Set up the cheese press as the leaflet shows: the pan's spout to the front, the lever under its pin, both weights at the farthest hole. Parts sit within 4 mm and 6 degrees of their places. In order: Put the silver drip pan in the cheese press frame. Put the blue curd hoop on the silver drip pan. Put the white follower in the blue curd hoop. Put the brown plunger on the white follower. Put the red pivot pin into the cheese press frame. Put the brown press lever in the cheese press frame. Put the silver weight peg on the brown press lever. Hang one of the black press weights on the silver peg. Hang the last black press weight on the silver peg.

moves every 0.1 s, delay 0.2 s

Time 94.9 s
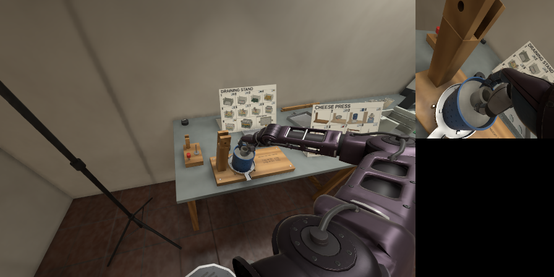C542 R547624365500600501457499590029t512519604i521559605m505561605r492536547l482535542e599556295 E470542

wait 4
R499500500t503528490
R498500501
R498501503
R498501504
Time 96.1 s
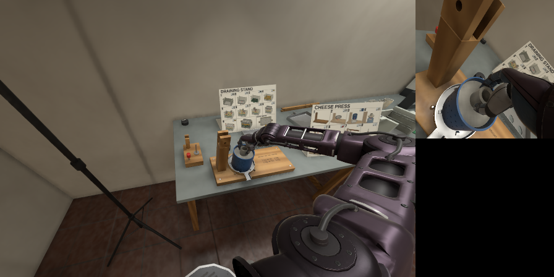C542 R547624366500600500457500590029t513518604i520559605m505561605r492536547l482535542e598557296 E470542

Rt503532488
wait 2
R500501500t503529490i498486496m500485495
R500501499
Rt502527491i498487496m501486495
hold
Rm500486495
Rt502526491i498487496
Rt502527491
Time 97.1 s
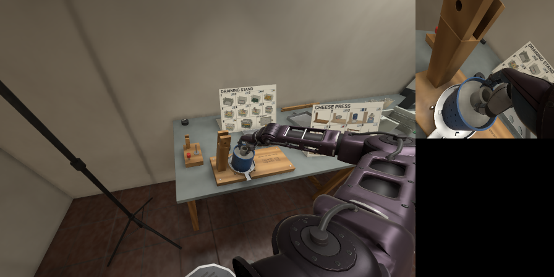C542 R547623365500600500456499590030t513518604i520560605m505561606r492536547l482535542e599556295 E470542

hold
Rt502528490i498486496m500485495
Rt501515497i499493499m500492498
Rt500499500i501500500m500499500
Rt500498500i500502500m500502500
Rt500496500i500504500m500504500
Rt500490500i499510500m500510500r500500501l500499501
Ri500510500r500498505l500498504
R499500499t500495500i500505500m500504500r500499504l500499503
Rr500498504l500499502
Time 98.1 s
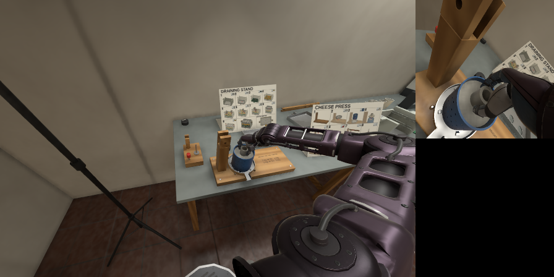C542 R547624365500600500457500590045t513511605i520567605m505569606r492536547l482534543e599556295 E470542

Rt500501500m500498500r500499504l501500504
Rr500500504
R499497499l500500503
R499493499
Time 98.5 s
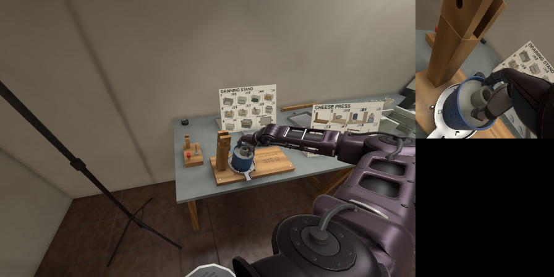C542 R547624365500600500457500590049t513508604i520570605m505570606r492533553l482533548e599557295 E470542

R499487499
R499481498500501500500
R499476496
R500472493499502500500
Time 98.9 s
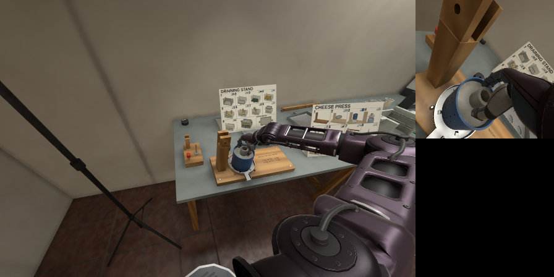C542 R547620365500600500457499590049t513509604i520570605m505569606r492534555l482533550e599555294 E470542

R501474491499502499500
R501479491499502499500
R500487493499502499500
R499494496499501500500
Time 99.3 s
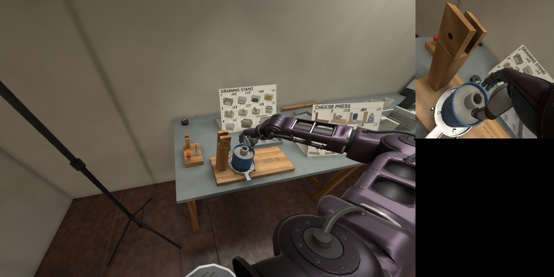C542 R548611363500600500459500591049t513509604i520570605m505569606r492534555l482533550e601553291 E470542

hold
hold
hold
R499497504t500495500i500505500m500505500
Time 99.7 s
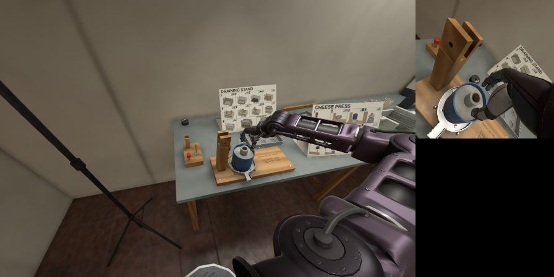C542 R548609361500600499460501592049t513509604i520570605m505569606r492534555l482533550e602552290 E470542

R498494509500501500500
R496489519500502500500
R493486528500503500500i500501500
R489483536500504499500
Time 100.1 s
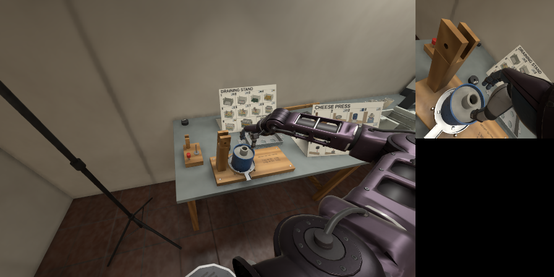C542 R547607366500600499462501592058t513504605i520575605m505574606r492534555l482533550e600553292 E470542

R484482539500505499500
R478485539500505499500
R472489537501504500500
R466495533501504500500
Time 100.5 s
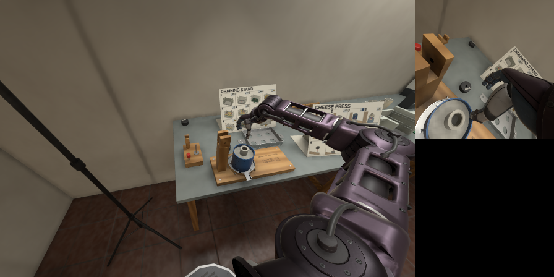C542 R541601381500600498467502594058t513504604i520575605m505574606r492534555l482533550e592558303 E470542

R461499530501504500500
R458502527501504499500e460506529
R457504526501504499500
R456504522
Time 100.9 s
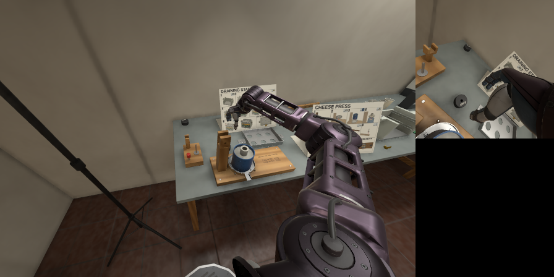C542 R529600391500600498471502596058t513504604i520575605m505574606r492534555l482533550e578562315 E470542

R456506517501503500500
R454507510
R453509505501503500500
R451511500
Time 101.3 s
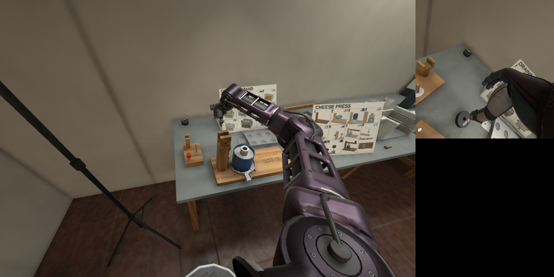C542 R513602398501600498475502597058t513504604i520575605m505574606r492534555l482533550e562564323 E470542

R451512498
R451515496501501500500
R452517496
R455520494501501500500
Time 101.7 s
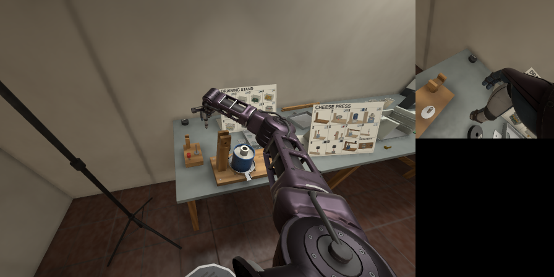C542 R493608398501600498477502597058t513504604i520575605m505574606r492534555l482533550e548566327 E470542

R459523494500501500500
R466525494
R473526495
R483521496
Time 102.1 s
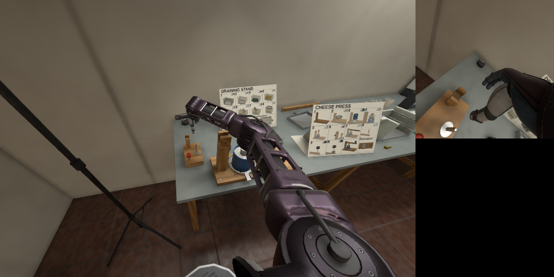C542 R479616397501600498478502597058t513504604i520575605m505574606r492534555l482533550e534570327 E470542

R490514497
R497507497
R498502497
hold
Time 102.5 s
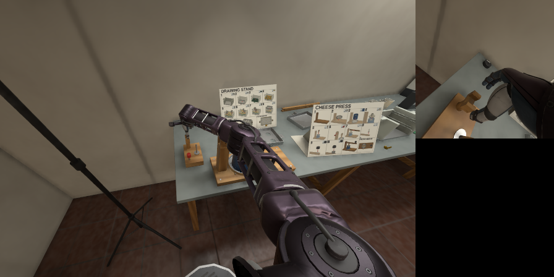C542 R474623396501600498478502598058t513504604i520575605m505574606r492534555l482533550e529573327 E470542

hold
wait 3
R500498498
hold
hold
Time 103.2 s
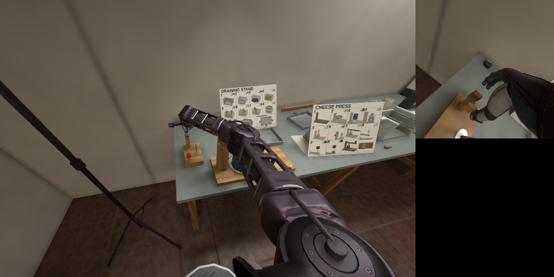C542 R474622396501600498478502598058t513504604i520575605m505574606r492534555l482533550e530573327 E470542

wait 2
Re500495501
Re501489502
Re501485503
Re500484503
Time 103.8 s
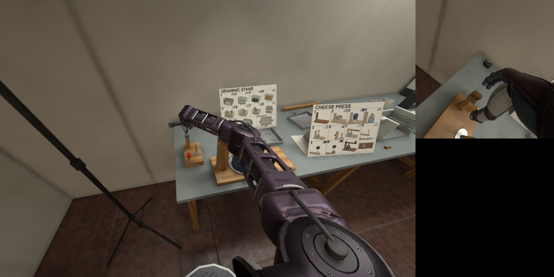C542 R474622396500600498478502597058t513504604i520575605m505574606r492534555l482533550e530571327 E470542

Re499483503
R500499499e498485502
hold
hold
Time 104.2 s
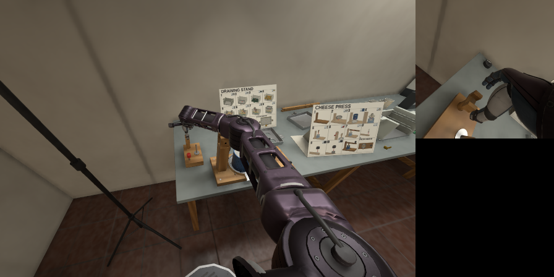C542 R474622396501600499478502598058t513504604i520575605m505574606r492534555l482533550e529565328 E470542

hold
R499503498
R499508498
R499514497501501500500
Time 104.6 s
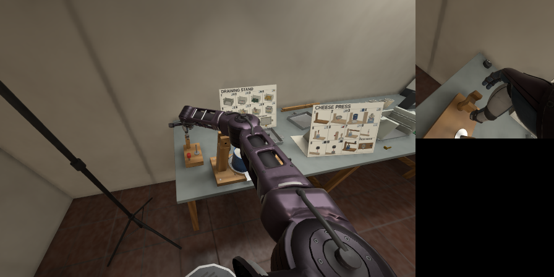C542 R474623396500600498478502598058t513504604i520575605m505574606r492534555l482533550e529565328 E470542

R500517498
R500516497
R500513497
R499507497
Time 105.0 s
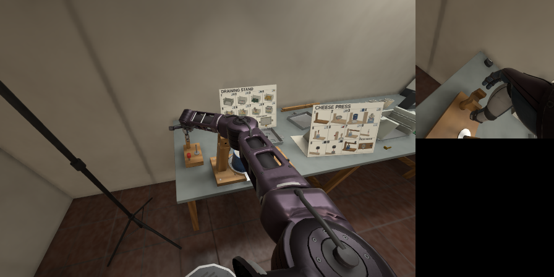C542 R474629396500600499479501598058t513504604i520575605m505574606r492534555l482533550e528568327 E470542

hold
hold
R500499499
hold
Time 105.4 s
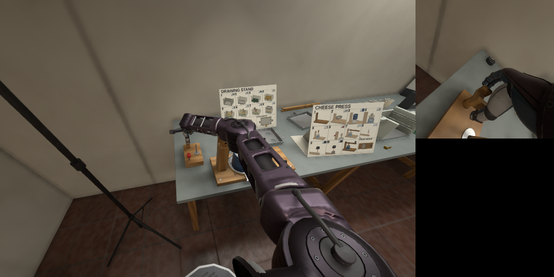C542 R474631395500600499479501598058t513504604i520575605m505574606r492534555l482533550e528569327 E470542

Rt500512500i500489500m500488500
hold
Rt500511500i500489500m500487499
Rt500510500i500489500m500494499
Rt500499500i500494500m500499500
Rt500506499i500497499m500496499
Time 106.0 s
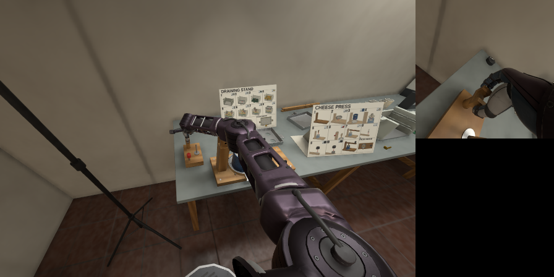C542 R474631395500600499479501598035t513514605i520562606m505562606r492534555l482533550e528569327 E470542

Rt502522494i499491497m499489496r500500498l501500499
Rt504536487i498484495m499483493l501500498
Rt504538484i498482494m499481492r500500498
Rt504539484i498479494m499479492r500500498l500500498
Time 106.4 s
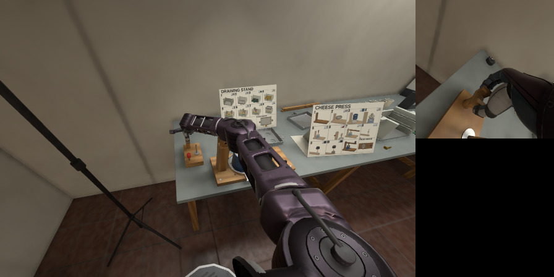C542 R474631395500600499479501598033t513515604i520561605m505561605r492534554l482533549e528569327 E470542

Rt504538484r500500498l500500498
Rr500500498
Rt504538484r500500498l500500498
Rt503535486i497481494m501481492r500500498
Rt503533488i498483495m501483493r500500498l500501498
Rt502530490i498484495m500484494r500500498
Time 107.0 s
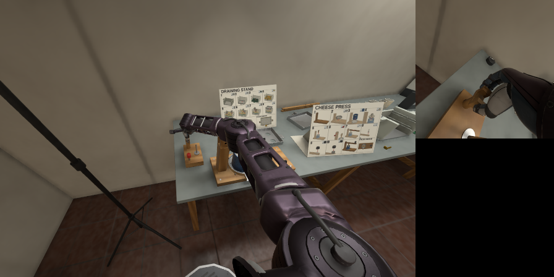C542 R474631395500600499479501598032t513516604i520560605m504560605r492534550l482533545e528569327 E470542

R500497499t502529491i499485496m499485495r500501498
R500494499t502528491l500501499
R500488498
R500484498i498486496r500501499
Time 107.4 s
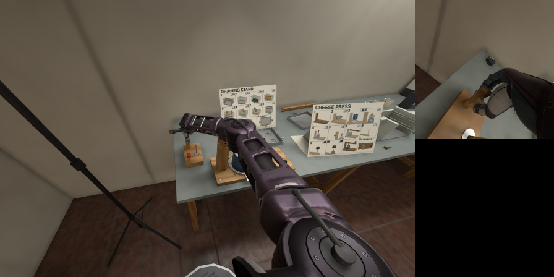C542 R474631395500600499479501598032t513516605i520560605m505560605r492534548l482534544e528568327 E470542

R500480498t503532489i498484496m500483494
R501477499t503534488i498483495m499482493
R502473499t504535487i498482495m499482493r499501499
R504469499
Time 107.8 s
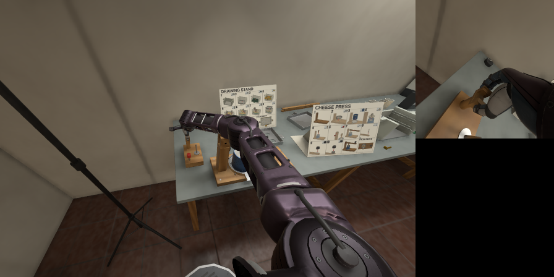C542 R474625395500600499479501598032t513516604i520560605m506560606r492535547l482535543e530565328 E470542

R508465499t503534488
R513461499
R520460499
R525462498499500500500
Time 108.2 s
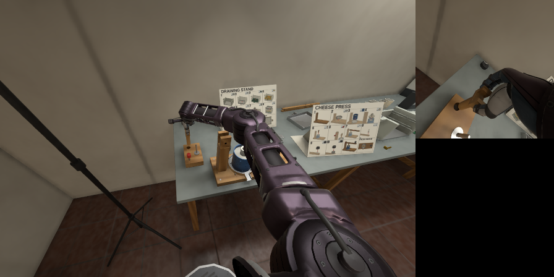C542 R477613396501600499479501598032t513516604i520560605m505560606r491536547l482535543e535559329 E470542

R532465496
R537470494t503533488i498483495m500483493
R542474494
R545479494
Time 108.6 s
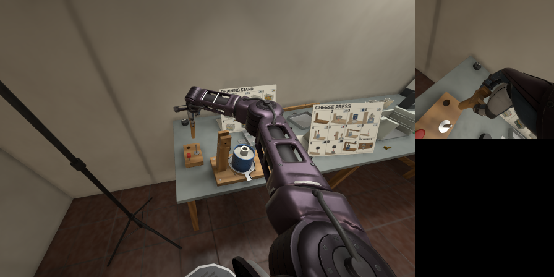C542 R487600395500600499479501598032t513516604i520560605m505560606r491536547l482535543e547552328 E470542

R546480494
R547481494
R546483492
R546486490
